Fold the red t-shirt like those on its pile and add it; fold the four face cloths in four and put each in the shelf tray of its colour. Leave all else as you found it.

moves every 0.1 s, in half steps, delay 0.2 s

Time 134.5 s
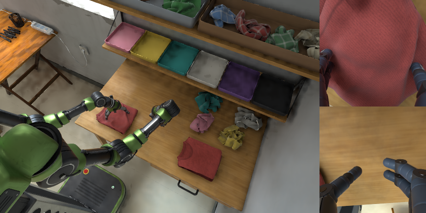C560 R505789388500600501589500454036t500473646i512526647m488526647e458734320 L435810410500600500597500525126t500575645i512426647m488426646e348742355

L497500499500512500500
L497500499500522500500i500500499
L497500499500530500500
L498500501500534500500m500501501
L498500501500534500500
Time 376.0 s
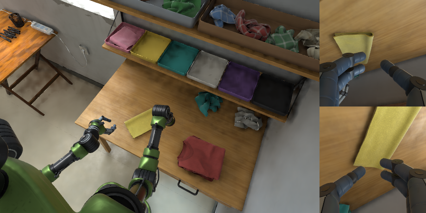C560 R510785390480587544417461540024t500479645i512520647m488520646e489734288 L434776378542575552442478578024t500521645i512480646m488480646e357737277

R444488489492472479500 L453484518478468472500
R446490487491472478500 L455484515478468472500
R447492486491470478500 L456482515479468474500
R451496485490470480500 L456482515479468474500
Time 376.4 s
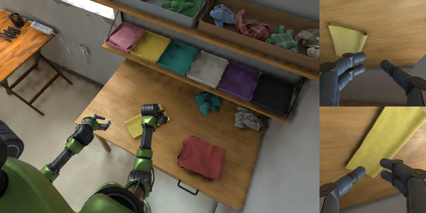C560 R500783388484592537407474526024t500479645i512520647m488520646e484735286 L425774381545574550426499567024t500521645i512480646m488480646e361737273

R455498483491470482500 L458482514481468473500
R459498484490470485500 L458482514480466471500
R461498483489468487500 L460482513480466471500
R461500483487468490500 L461484515480466471500
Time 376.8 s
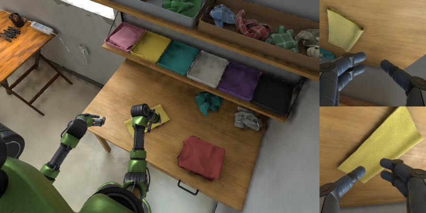C560 R492782385490595529401486510024t500479645i512520647m488520646e480735285 L418771384547573550416519551024t500521645i512480646m488480646e366737271

R461502483488466492500 L461484515481468473500
R463504482488466492500 L463484514483468472500
R463506482488466492500 L463484514483468472500
R463508482487466490500 L464486512480468471500
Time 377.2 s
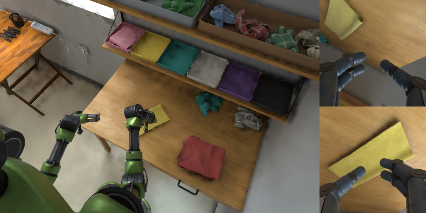C560 R486783383491598520401493492024t500479645i512520647m488520646e478736284 L411769387549570551413539531024t500521645i512480646m488480646e372738272

R463510482487468490500 L464484512480468471500
R465512481487468490500 L466484511480468471500
R467512481487468490500 L466486511481466473500
R466514479486466492500 L466486511481466473500
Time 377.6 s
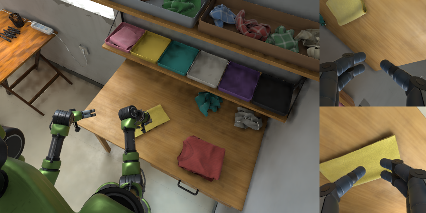C560 R479784380494599511404497473024t500479645i512520647m488520646e476736283 L405766389551567553418556509024t500521645i512480646m488480646e377740275

R467516481488466492500 L468486510481468473500
R472514483489472494500 L471488509484474476500
R480512486493478494500 L479492506486480482500
R488506492 L486494503492488490500
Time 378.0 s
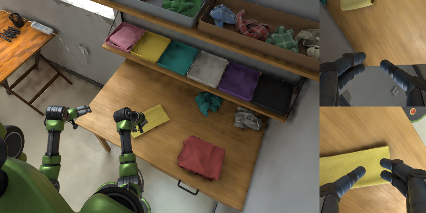C560 R474787376498600503411499454024t500479645i512520647m488520646e474737282 L399764392552565556428568487024t500521645i512480646m488480646e381741279

R494502496497494499500 L494496500496494495500
L499498498
hold
hold
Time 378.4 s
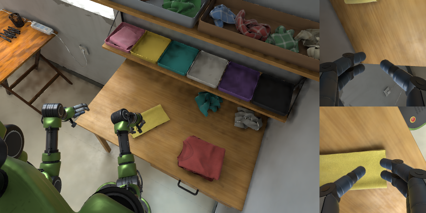C560 R472788375500600500415500448024t500479645i512520647m488520646e473737281 L397763393552564557434572479024t500521645i512480646m488480646e382741282

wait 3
R503500497 L501498497
hold
hold
L501498497
hold
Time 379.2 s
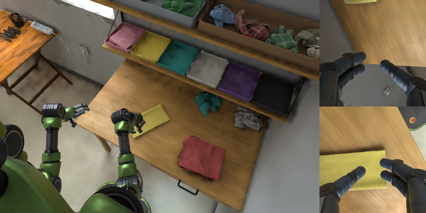C560 R472788375500600500415500448024t500479645i512520647m488520646e473737281 L397763393552564557434572479024t500521645i512480646m488480646e382741282

hold
B503500500
B514500500
B528500500
R504502505500500500500 B541500500
B548500500
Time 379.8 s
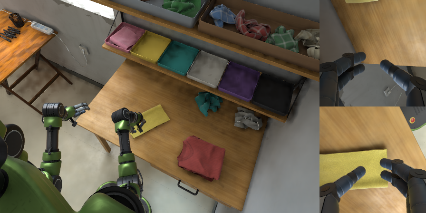C560 R473788377500600500415500448024t500479645i512520647m488520646e474737283 L398763394552564557434572479024t500521645i512480646m488480646e383741284

B549500500
B544500500
B534500500
B520500500
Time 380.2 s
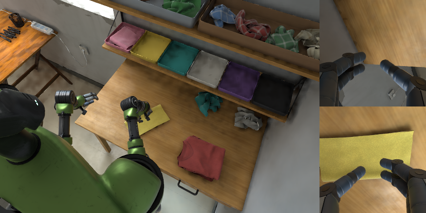C560 R483789396500600499415500448024t500479645i512520647m488520646e483737299 L408764414552564556434572478024t500521645i512480646m488480646e392742301

hold
hold
hold
hold
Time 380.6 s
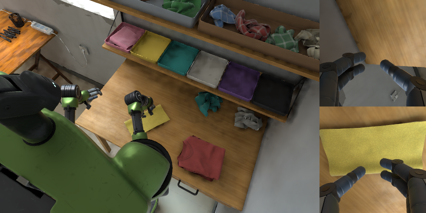C560 R486788402500600500415500448024t500479645i512520647m488520646e487737307 L411763419552564557434572479024t500521645i512480646m488480646e396741309

hold
hold
hold
hold
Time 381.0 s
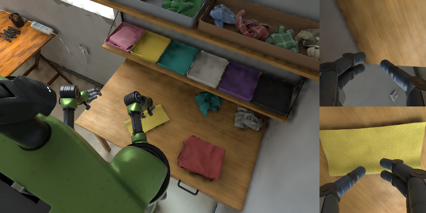C560 R486788402500600500415500448024t500479645i512520647m488520646e487737308 L411763419552564557434572479024t500521645i512480646m488480646e396741309

hold
L500498496
hold
hold
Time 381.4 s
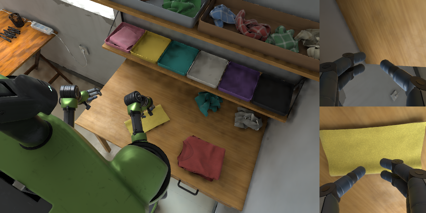C560 R486788402500600500415500448024t500479645i512520647m488520646e487737308 L411763419552564557434572479024t500521645i512480646m488480646e396741309

R501508497t500492500i500508500m500508500
R500518496t500483500i500516500m500516500
R500532496t500480500i500520500m500520500
R500540496t500485500
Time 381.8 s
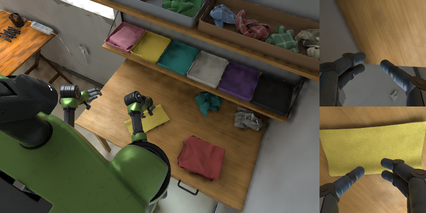C560 R486789402500600500415500448032t500475645i512524647m488524646e487737308 L411763419552564557434572479024t500521645i512480646m488480646e396741309

R503546497500502500500
R503548497
R503550497
R502548495
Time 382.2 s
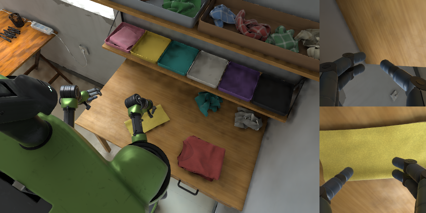C560 R486796401500600499414500448067t500457645i512541647m488541646e487737308 L411763419552564557434572479024t500521645i512480646m488480646e396741309

R502542495
R500532496
R501518497
hold
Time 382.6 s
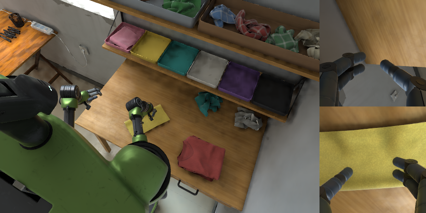C560 R486804401500600499414500449068t500457645i512542647m488541646e487737308 L411763419552564557434572479024t500521645i512480646m488480646e396741309

hold
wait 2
R499502496
R499506496502502499500
R498510494
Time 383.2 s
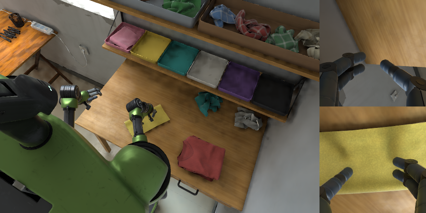C560 R486806401500600500414500449068t500457645i512542647m488541646e487737308 L411763419552564557434572479024t500521645i512480646m488480646e396741309

R498510494
R499510496
R499510498
R500510500
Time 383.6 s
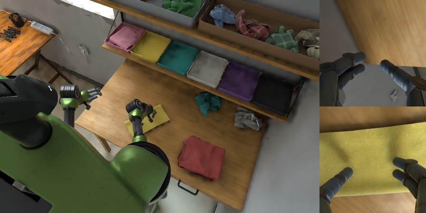C560 R486807401500600500414500449068t500457645i512542647m488541646e487737308 L411763419552564557434572479024t500521645i512480646m488480646e396741309

R499510498
R501510497
R501510497
R501510497
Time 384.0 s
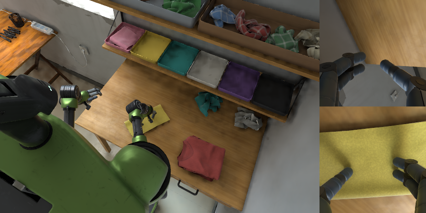C560 R486809401500600500414500449068t500457645i512542647m488541646e487736308 L411763419552564557434572479024t500521645i512480646m488480646e396741309

R501510497
R501512497
R501498497
Rm500501501
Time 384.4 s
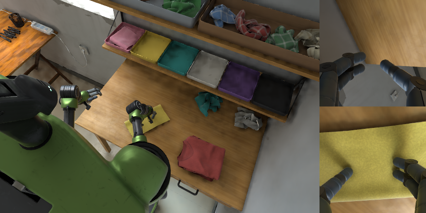C560 R486811401500600500414500449068t500457645i512542646m488541646e487736309 L411763419552564557434572479024t500521645i512480646m488480646e396741309

hold
hold
hold
hold
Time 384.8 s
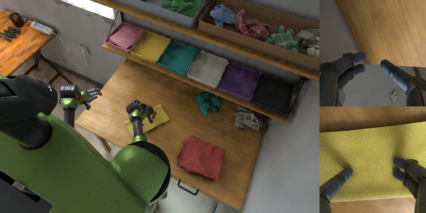C560 R486811401500600500414500449068t500457645i512542646m488542647e487736309 L411763419552564557434572479024t500521645i512480646m488480646e396741309

hold
Rm500501500
R499502498
R499504498
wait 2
Rt500502500i500497500m500498500
R501502497t500505500i500495500m500495500
hold
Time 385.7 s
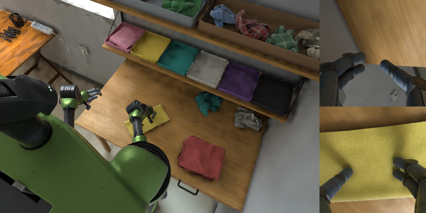C560 R486811401500600500414500449067t500457645i512542646m488541647e487736309 L411763419552564557434572479024t500521645i512480646m488480646e396741309

Rt500505500i500495500m500495500
R501504497t500505500i500495500m500495500
Rt500505500i500495500m500495500
Rt500505500i500495500m500495500
R501502497t500505500i500495500m500495500
Rt500505500i500495500m500495500
Rt500505500i500495500m500495500
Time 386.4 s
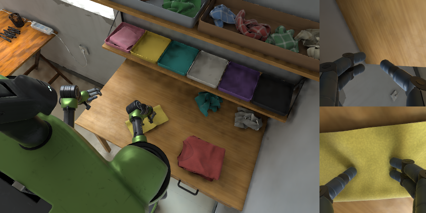C560 R486811401500600500414500449054t500464646i512536646m488536647e487736309 L411763419552564557434572479024t500521645i512480646m488480646e396741309

R500504496t500505500i500495500m500495500
Rt500505500i500495500m500495500
Rt500505500i500495500m500495500
R501502497t500505500i500495500m500495500
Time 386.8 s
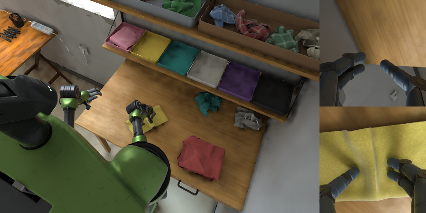C560 R486811401500600500414500449045t500469646i512532646m488531647e487736309 L411763419552564557434572479024t500521645i512480646m488480646e396741309

Rt500505500i500495500m500495500
Rt500505500i500495500m500495500
R501504497t500505500i500495500m500495500
Rt500505500i500495500m500495500
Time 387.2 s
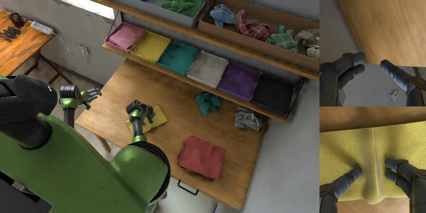C560 R486811401500600500414500449036t500474646i512527646m488527647e487736309 L411763419552564557434572479024t500521645i512480646m488480646e396741309

Rt500506500i500495500m500495500
Rt500506500i500495500m500495500
Rt500506500i500495500m500495500
Rt500506500i500495500m500495500
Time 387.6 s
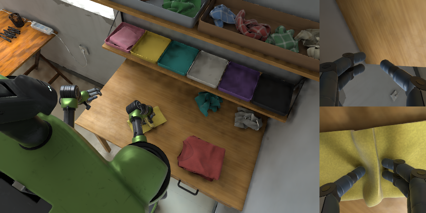C560 R486811401500600500414500449026t500480646i512522646m488522647e487736309 L411763419552564557434572479024t500521645i512480646m488480646e396741309

Rt500506500i500495500m500495500
Rt500507499i500495500m500495500
Rt500502499i500495500m500494500
Ri500494500m500494500
Ri500494499m500493499
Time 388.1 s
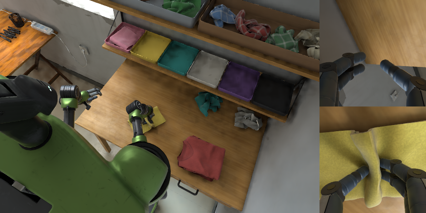C560 R486811401500600500414500449014t500486646i512518647m488517647e487736309 L411763419552564557434572479024t500521645i512480646m488480646e396741309

Ri500493499m500493499
R503502497i500493499m500493499
Rm500498499
Rt500508497i500494498m500494497
Rt500515493i500489495m500488495
Rt500522490i500484493m500483493
hold
Rt500520491i500486494
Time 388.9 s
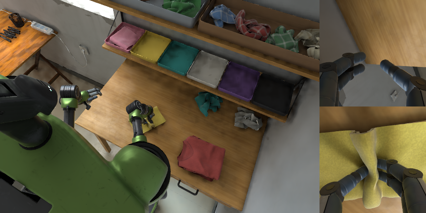C560 R486811401500600500414500449009t500486645i512512646m488511646e487736309 L411763419552564557434572479024t500521645i512480646m488480646e396741309

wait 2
R501492497
R501482497
R501468497
R501454497
R499446498
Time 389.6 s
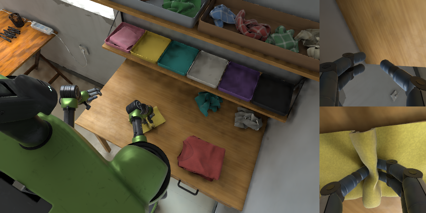C560 R486810400500600500414500449008t500487645i512512646m488511646e487737308 L411763419552564557434572479024t500521645i512480646m488480646e396741309

R499444498
R499444498
R499444498
R501444497
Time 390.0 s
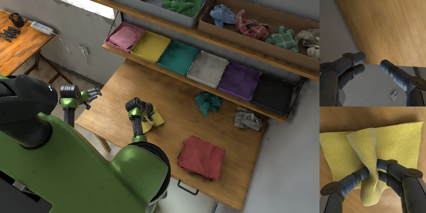C560 R486802400500600500414500449008t500487645i512512646m488511646e487737307 L411763419552564557434572479024t500521645i512480646m488480646e396741309

R501444497
R501446497
R499446498
R499444498
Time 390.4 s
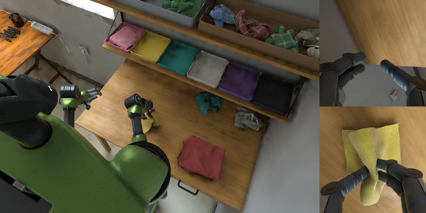C560 R486792400500600500414500449008t500487645i512512646m488511646e487737306 L411763419552564557434572479024t500521645i512480646m488480646e396741309

R500444500
R502444499
R501446497
R501452497
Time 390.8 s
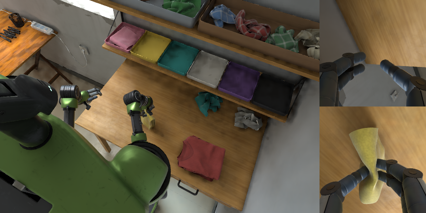C560 R486783401500600501414500449008t500487645i512512646m488511646e487737307 L411763419552564557434572479024t500521645i512480646m488480646e396741309

R501462497
R501476497
hold
hold
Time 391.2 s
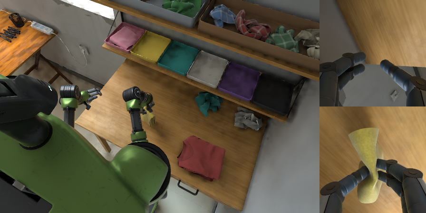C560 R486775400500600500414500449008t500487645i512512646m488511646e487737308 L411763419552564557434572479024t500521645i512480646m488480646e396741309

hold
hold
R499496498
R496484501502498499500
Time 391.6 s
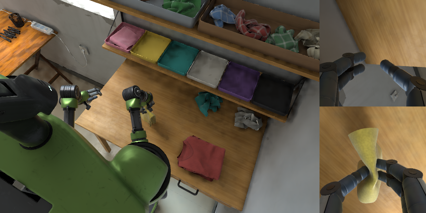C560 R486774401500600500414500449008t500487645i512512646m488511646e487736309 L411763419552564557434572479024t500521645i512480646m488480646e396741309

R493468505502494499500
R490446508504490499500
R485428512504488499500
R485416517505486496500
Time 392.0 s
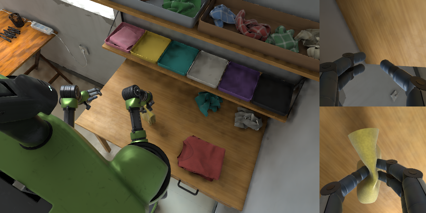C560 R486772401501600501414501449008t500487645i512512646m488511646e487736309 L411763419552564557434572479024t500521645i512480646m488480646e396741309

R483412522505486496500
R483414524505486496500
R484414525505486496500
R484414525505486496500
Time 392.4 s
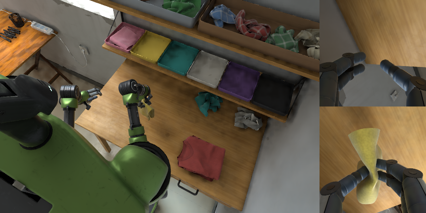C560 R483759404502600503418504442008t500487645i512512646m488511646e485734313 L411763419552564557434572479024t500521645i512480646m488480646e396741309

R484414525505484496500
R482414526505484496500
R485416527505484496500
R483416528507486495500
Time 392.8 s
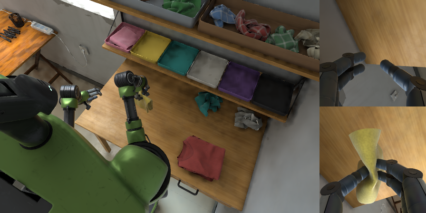C560 R480744409504600506424507436007t500487645i512512646m488511646e482731320 L411763419552564557434572479024t500521645i512480646m488480646e396741309

R484416530507484495500
R484416532509484495500
R485418534508484493500
R485420534510486492500
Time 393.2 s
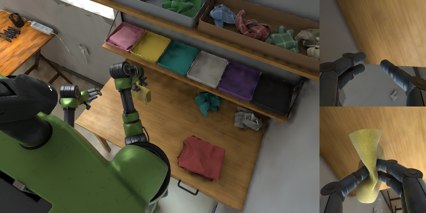C560 R477730414506599510430511430007t500487645i512512646m488511646e480726327 L411763419552564557434572479024t500521645i512480646m488480646e396741309

R483420534510486492500
R484420536510484492500
R485420540510484492500
R487424544510484492500
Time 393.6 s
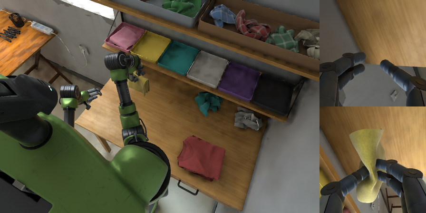C560 R475717421509598515437517425007t500487645i512511646m488511646e477720334 L411763419552564557434572479024t500521645i512480646m488480646e396741309

R490426547512484491500
R494430552513486491500
R498434556517486489500
R505440562518488486500
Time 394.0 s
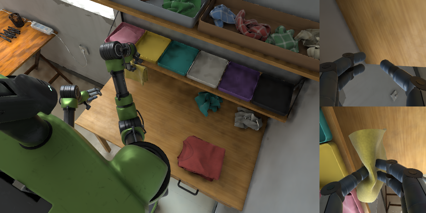C560 R472704429512597521445524420007t500487645i512511646m488511646e474712341 L411763419552564557434572479024t500521645i512480646m488480646e396741309

R509446563518490486500
R511458556517492489500
R510468543514492492500
R508480525
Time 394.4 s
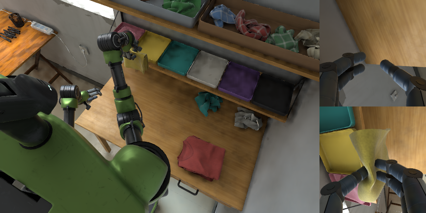C560 R472693440517593531453536419007t500487645i512511646m488510646e472706347 L411763419552564557434572479024t500521645i512480646m488480646e396741309

hold
hold
R501498497502500499500
hold
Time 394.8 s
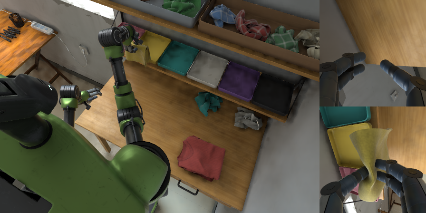C560 R474689446519591537457541420007t500487645i512511646m488510646e473703349 L411763419552564557434572479024t500521645i512480646m488480646e396741309

hold
hold
R500498496
R502498499501500497500
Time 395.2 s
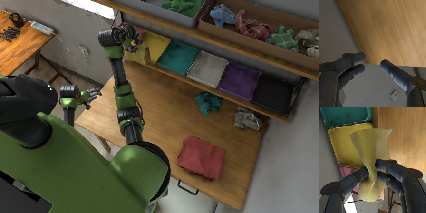C560 R474689446519591537457542420007t500487645i512511646m488510646e473703349 L411763419552564557434572479024t500521645i512480646m488480646e396741309

R507500506503500497500
R513502516507500495500
R520506531510500494500
R526508539512500493500
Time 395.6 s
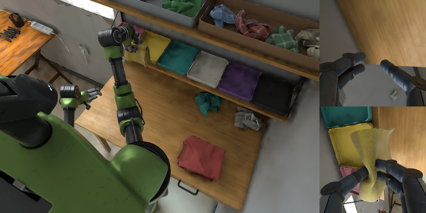C560 R474689447520590538457543421007t500487645i512511646m488510646e473703349 L411763419552564557434572479024t500521645i512480646m488480646e396741309

R528508545516500492500
R528506545518500491500
R525504542520500490500
R521502539521500488500
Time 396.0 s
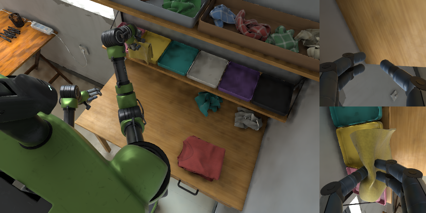C560 R478691453523587543458549424007t500486645i512511645m488510645e474703349 L411763419552564557434572479024t500521645i512480646m488480646e396741309

R519500531523498487500m500487495
R515498527525498486500
R515498522525498488500
R515498522524500489500
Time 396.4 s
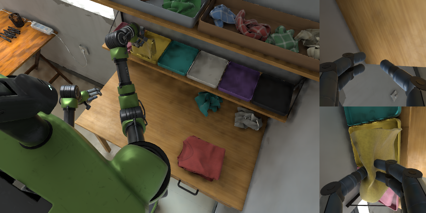C560 R482691461529580553462560430007t500486646i512510645m488509645e476704349 L411763419552564557434572479024t500521645i512480646m488480646e396741309

R518500525524500489500
R521500533522500489500
R524502540520500490500
R526502546516500492500
